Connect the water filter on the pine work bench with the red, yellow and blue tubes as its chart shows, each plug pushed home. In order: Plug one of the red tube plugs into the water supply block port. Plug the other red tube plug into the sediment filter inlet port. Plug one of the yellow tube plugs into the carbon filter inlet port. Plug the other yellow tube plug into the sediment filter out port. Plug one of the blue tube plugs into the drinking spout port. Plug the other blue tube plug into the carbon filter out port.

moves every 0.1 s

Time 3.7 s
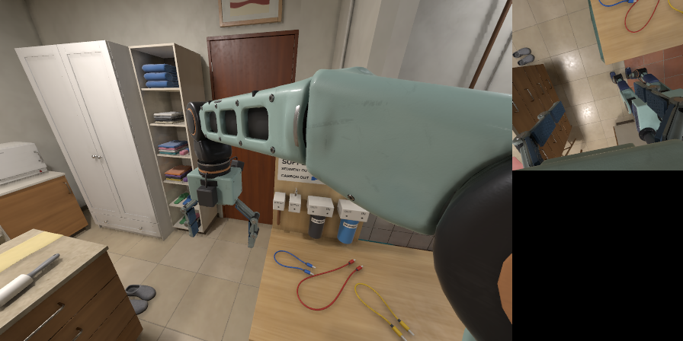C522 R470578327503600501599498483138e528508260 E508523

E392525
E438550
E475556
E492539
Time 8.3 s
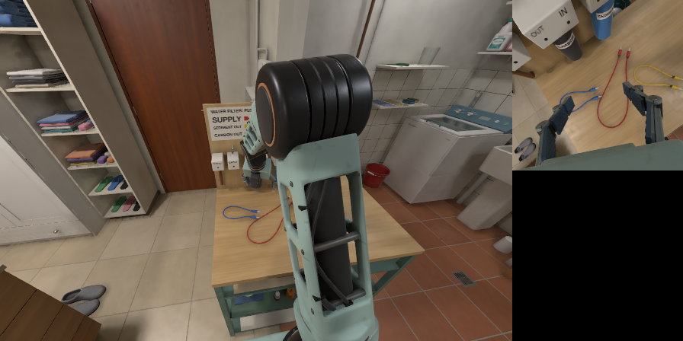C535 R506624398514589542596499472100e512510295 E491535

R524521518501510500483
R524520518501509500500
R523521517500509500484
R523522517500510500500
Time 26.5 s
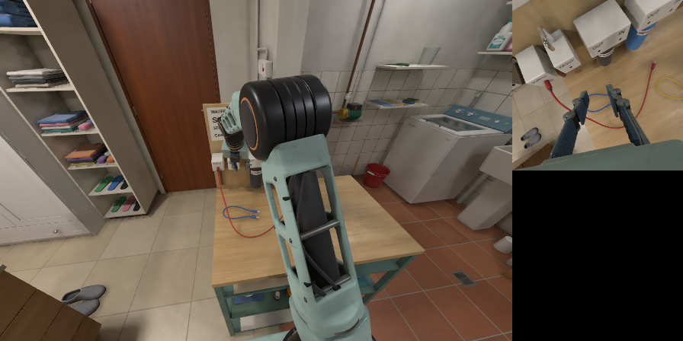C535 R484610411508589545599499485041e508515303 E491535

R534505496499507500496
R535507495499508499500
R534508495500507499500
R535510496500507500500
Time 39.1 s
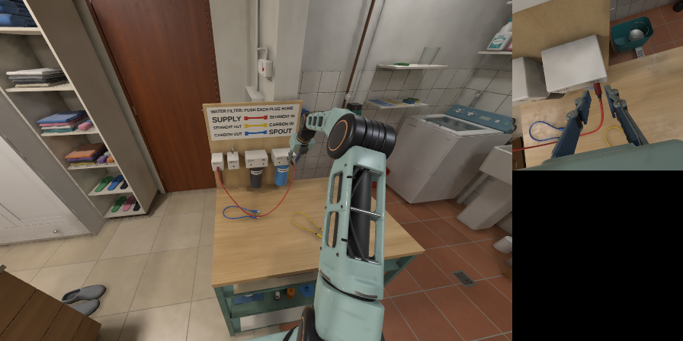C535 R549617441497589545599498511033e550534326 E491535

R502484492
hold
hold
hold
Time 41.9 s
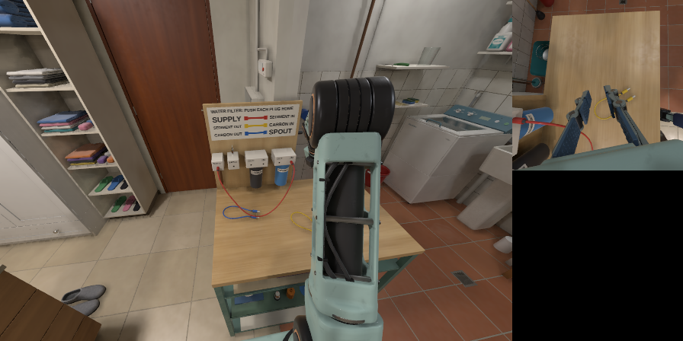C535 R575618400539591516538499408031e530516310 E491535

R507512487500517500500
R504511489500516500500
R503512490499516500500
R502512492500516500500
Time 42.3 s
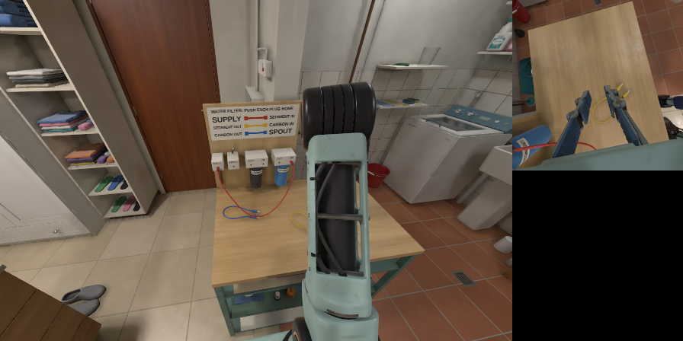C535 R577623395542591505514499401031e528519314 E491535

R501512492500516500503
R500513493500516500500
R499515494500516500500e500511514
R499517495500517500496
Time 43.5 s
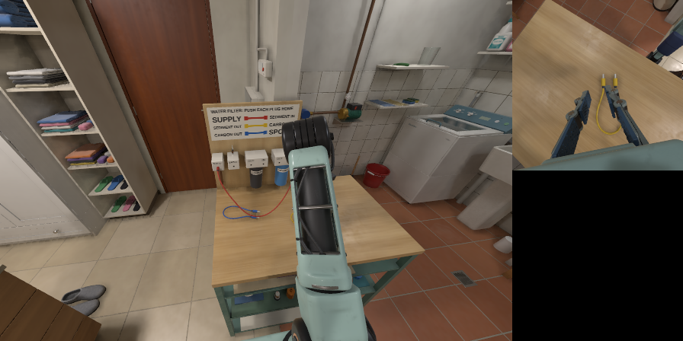C535 R577648388534591475443499418033e526538332 E491535

R500525497500515501496
R500521498501513500500
R499514499501509500500
R499506499500504500500
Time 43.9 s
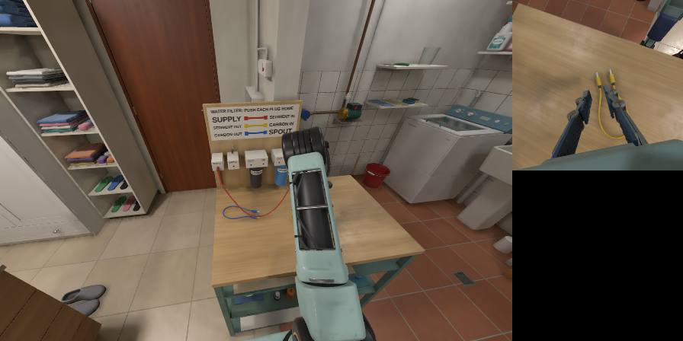C535 R577657387528591469428499431029e528545337 E491535

hold
R500500500
hold
hold
hold
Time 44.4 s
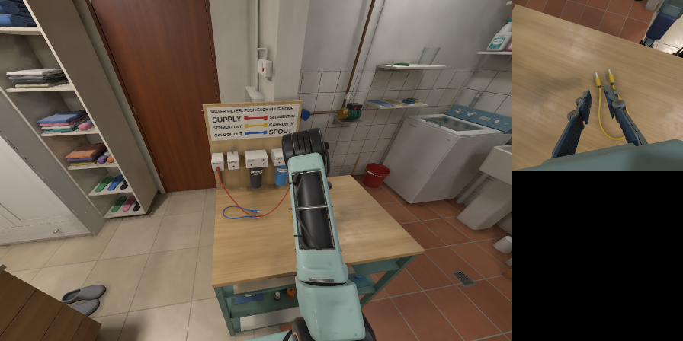C535 R577657387528591469428498431029e528546338 E491535

R501505498
R503511497
R504517495500501500500
R505521495
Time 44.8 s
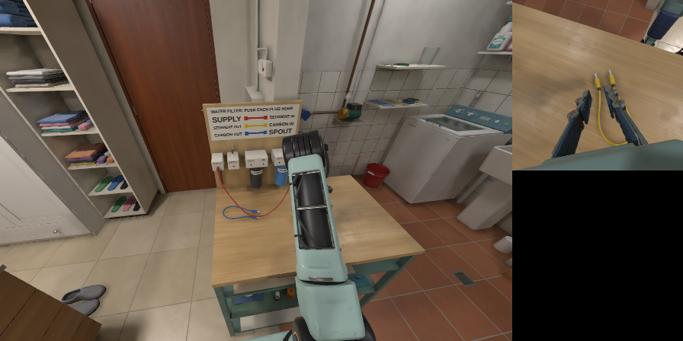C535 R578663385528591468427498432029e528547339 E491535

R505523494
R505521494500501500500
R504517494
R504512496
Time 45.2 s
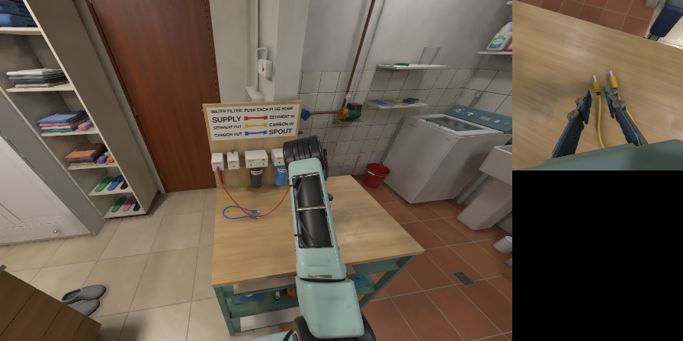C535 R580671383527591468426498432029e529552341 E491535

hold
hold
hold
R500500500
R500502500
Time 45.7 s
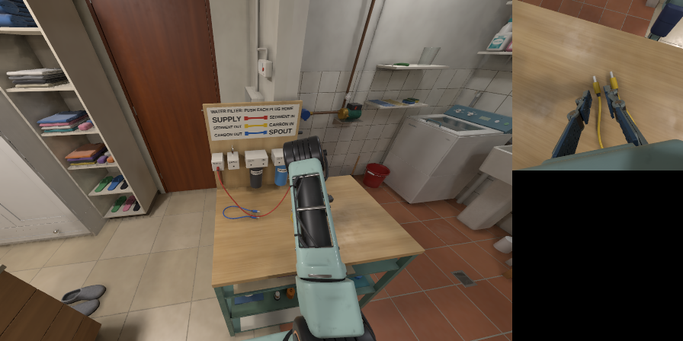C535 R580672382527591468426498432029e529552341 E491535

R503507498
R506511496
R506511495
R503508497500500499494
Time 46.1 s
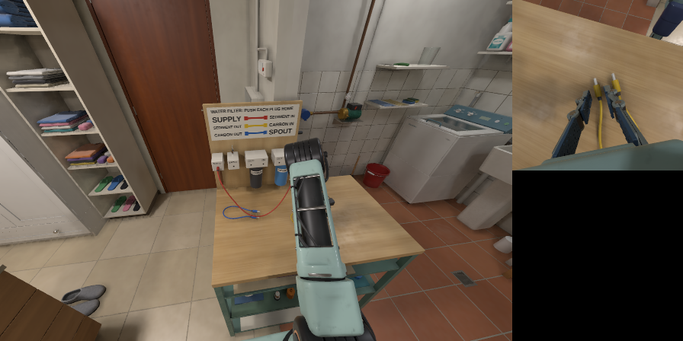C535 R582676381527591468426498432029e530554342 E491535

R501505498
R501503499500500500500
hold
hold
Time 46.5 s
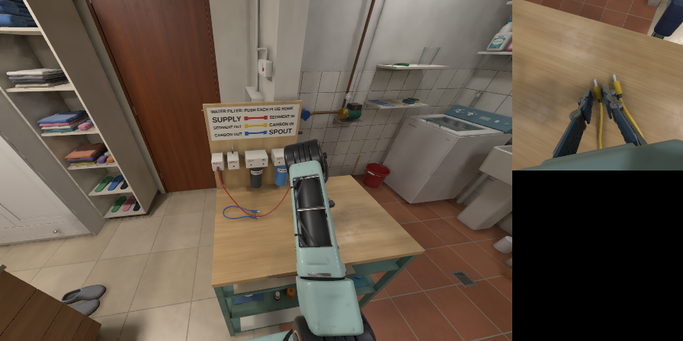C535 R583678380528591468426499433023e530555342 E491535

R499500500
R499500500500500500477
hold
hold
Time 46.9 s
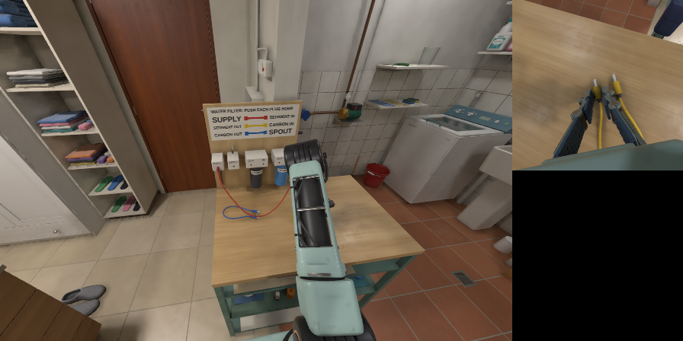C535 R583678380528591468426499433015e530555342 E491535

hold
hold
hold
hold
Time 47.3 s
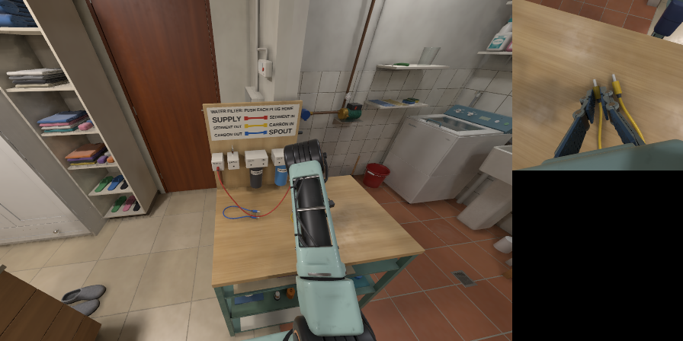C535 R583678380528591468426499433013e530555342 E491535

hold
R500491501500497500500
R500482502500494500500
R500474502500491500500
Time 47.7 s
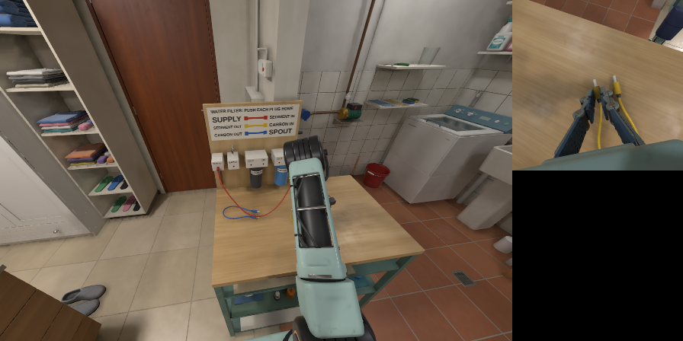C535 R582672381530591470431499428013e530552341 E491535

R501471503500489500500
R500472504500487500500e499476486
R499475504499485500500
R499477505499484500500
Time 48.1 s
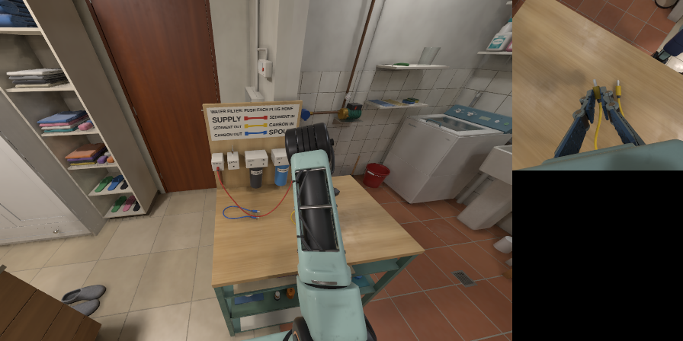C535 R582661383535591477447499415013e528542335 E491535

R498479505500484500500
R498480505500485500500
R498480506500485500500
R498481507500484500500
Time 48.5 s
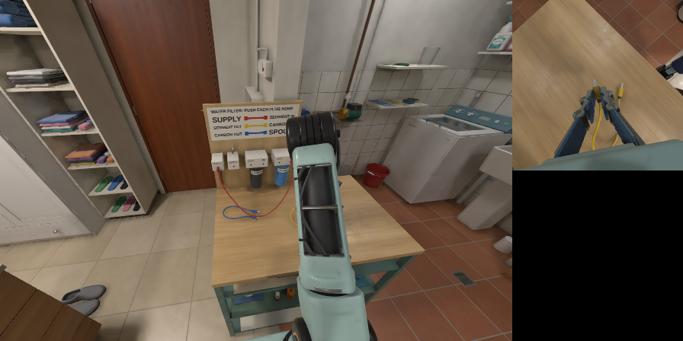C535 R581652385540591486469499405013e527534329 E491535

R497483507499484500500
R496483507500484500500
R496484507500485500500
R496485508500485500500
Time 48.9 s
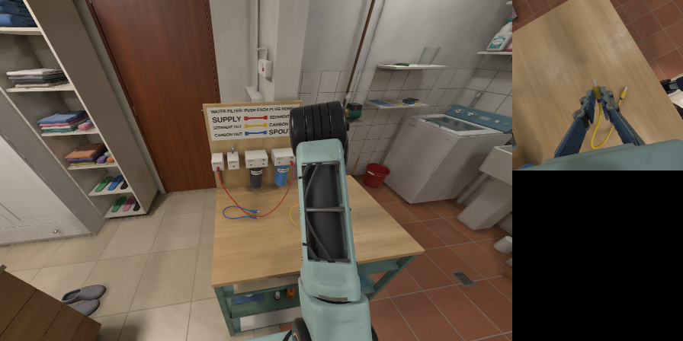C535 R580644388542591496493499400013e527528324 E491535

R495486508500485500500
R495487508500484500500
R495487508500484500500
R495488507500485500500
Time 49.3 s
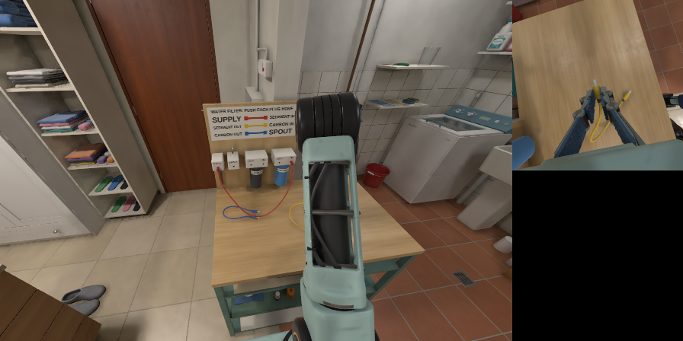C535 R577639392542591506517499401013e528523318 E491535

R493488507500485500500
R491487508500484500500
R489486509500484500500
R487486508500485500500
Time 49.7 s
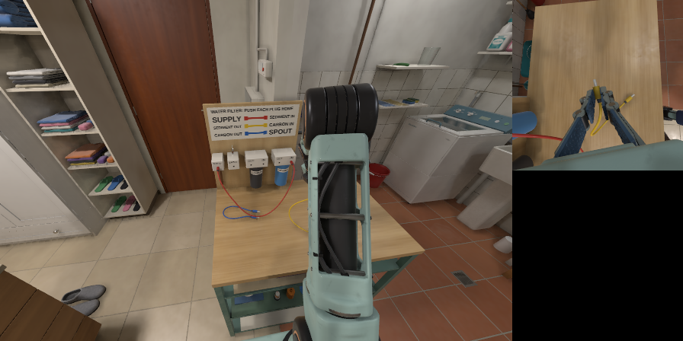C535 R573633395540590515539498408013e529519313 E491535

R485487508500485500500
R484488507500484500500
R483489507500484500500
R482489508500485501500
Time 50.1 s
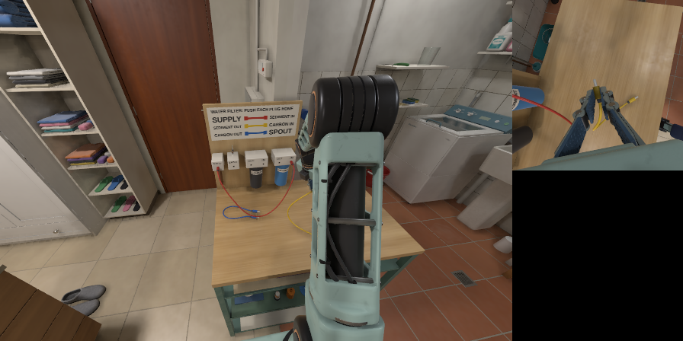C535 R565628399535590525560498420013e530515308 E491535

R481490509500485501500
R481491509500484500500
R479492509500484500500
R478492510500485500500
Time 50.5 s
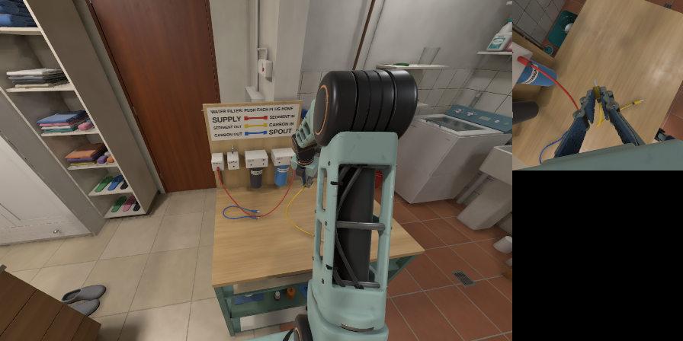C535 R557624402528590532577498437013e531514305 E491535

R477493511500484500500
R476494510500484501500
R476495511500484501500
R476497512500485500500
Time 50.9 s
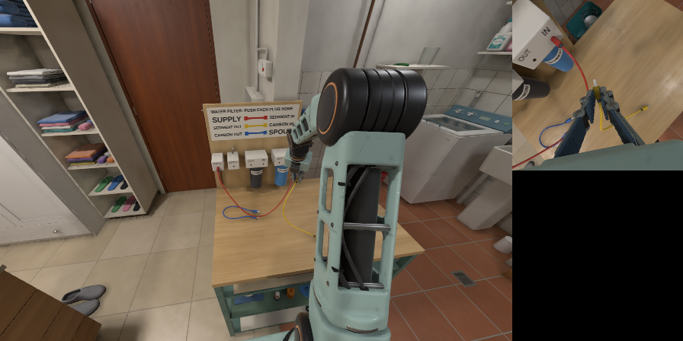C535 R546621407520591538590498457013e533513304 E491535

R475499513500486500500
R472500513500486500500
R470499512500487501500
R467500513501487501500
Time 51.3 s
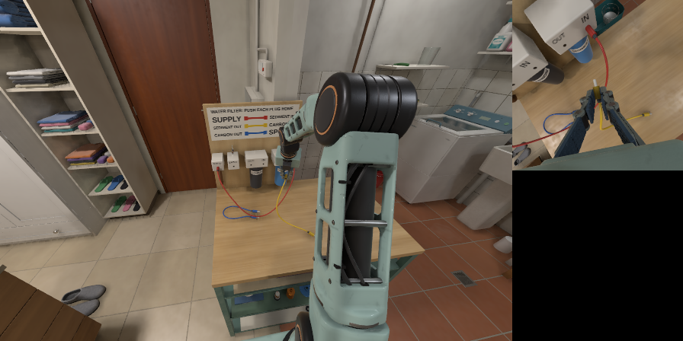C535 R533621413511591541597499476013e533515307 E491535

R467500514501486500500
R468500515500486500500e503508512
R469499516500487500500
R472500518500487500500
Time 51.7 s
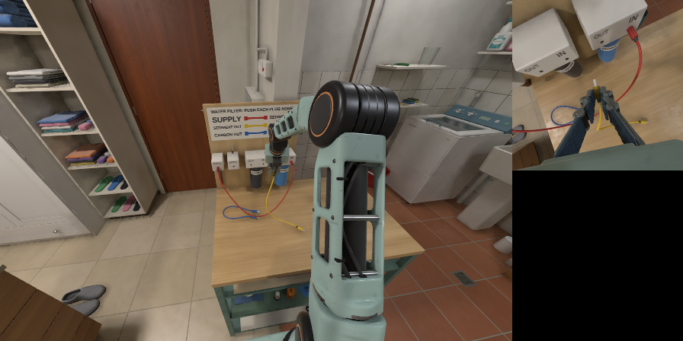C535 R520621419503591542600498496013e533518312 E491535

R474501519500488501500
R479501523501490501500
R484502525501493500500
R489502523501495500500
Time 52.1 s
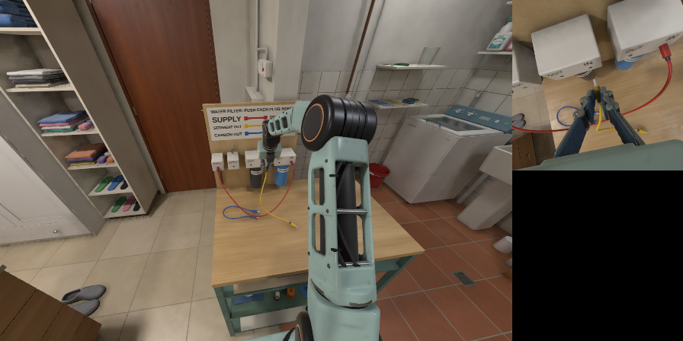C535 R511622429497591542599498510013e533524320 E491535

R494502518
R498500510501499500500
hold
hold
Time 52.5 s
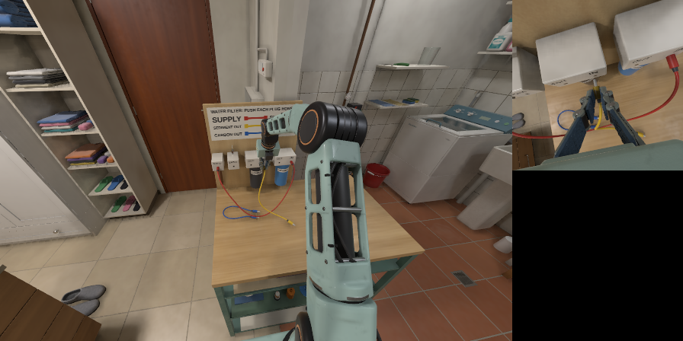C535 R510622433497590543599498512014e533528324 E491535

hold
hold
hold
hold
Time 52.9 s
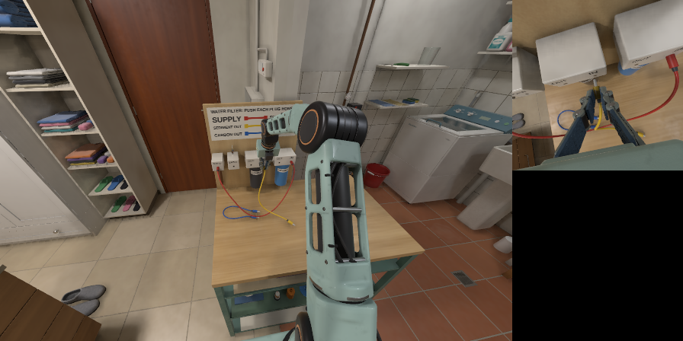C535 R510622433497590543599498511014e533528324 E491535

R502501502
R503502503
R503502504
hold
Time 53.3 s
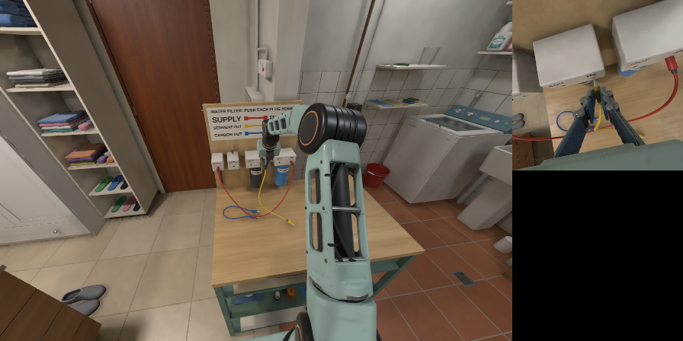C535 R511622434497590543599498511014e534529324 E491535

R500500502
R500500502
R500500503
R499500503
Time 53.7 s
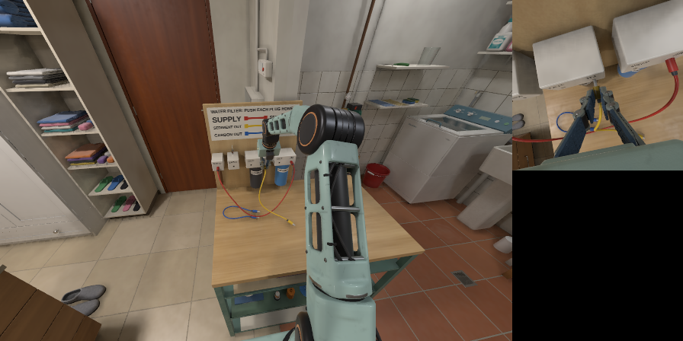C535 R511623435497591542599498511014e533530325 E491535

R499500503
R499500505
R499500506
R500500501
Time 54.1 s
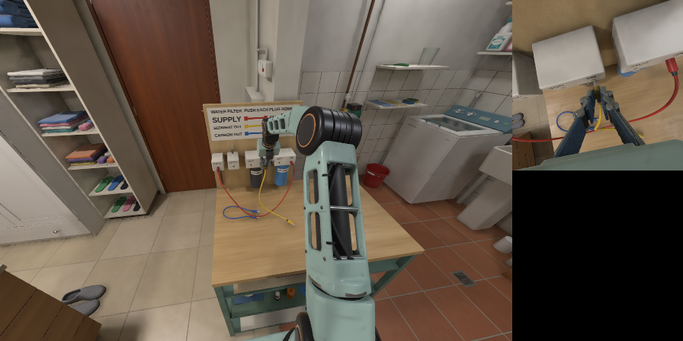C535 R511623436497591542599498511014e533531327 E491535

R500500500501500500500
hold
hold
hold
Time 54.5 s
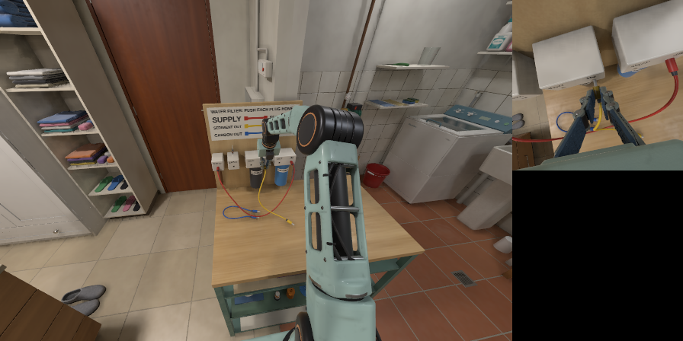C535 R511623435497591542599498511014e533530326 E491535

hold
hold
hold
hold
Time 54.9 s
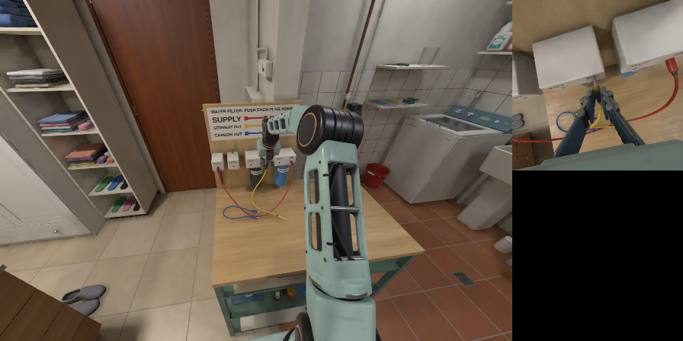C535 R511623435497591542599498511014e533530326 E491535

hold
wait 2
R500499500
R500499499
R499498498
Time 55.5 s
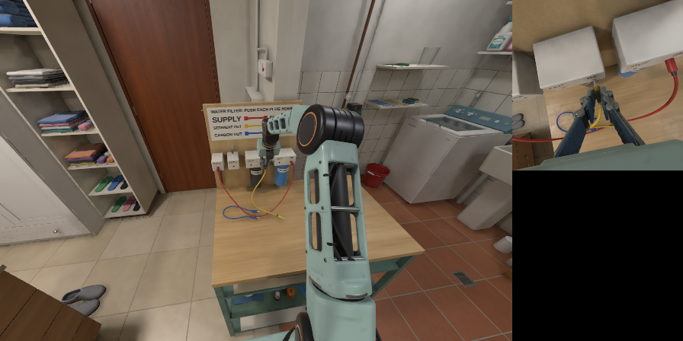C535 R511622435497591542599498511014e533530325 E491535

R499498499
hold
R500500501
R499501502
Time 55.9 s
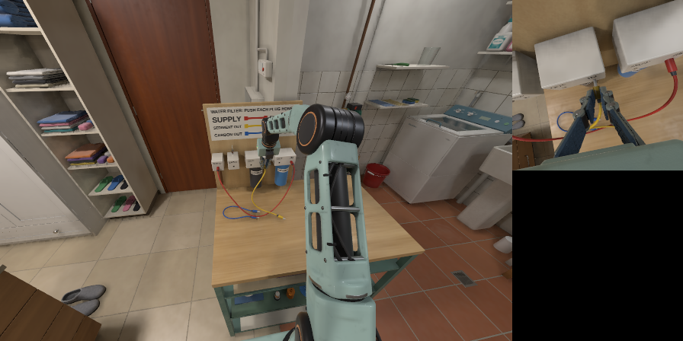C535 R511622435497591542599498511014e533529325 E491535

R499500503
R500500503
R500500504
R499500504
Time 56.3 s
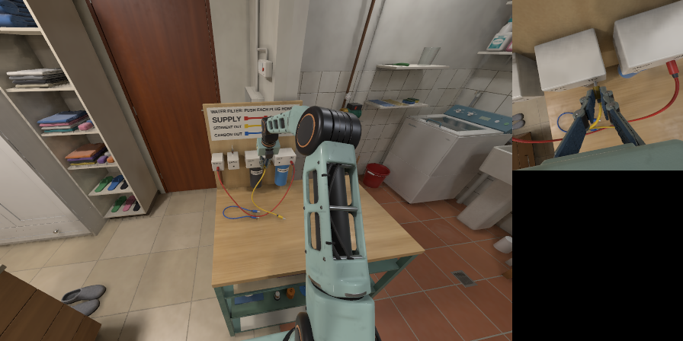C535 R511622436497591542599498511014e533531326 E491535

R499500504
hold
hold
hold
